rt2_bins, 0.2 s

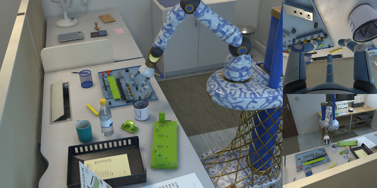R 546 -217 135, 42 -11 -90, 69 69 24, 52, tips 0 -34 146, 29 17 146, -29 17 146. Base. Camera 826 1358 1106, -15 -83 -54, -97 22 -6

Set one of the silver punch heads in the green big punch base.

0 129 82 126 119 123 71 162 128 128 128 128 128 128 128 128 128 128 128 128
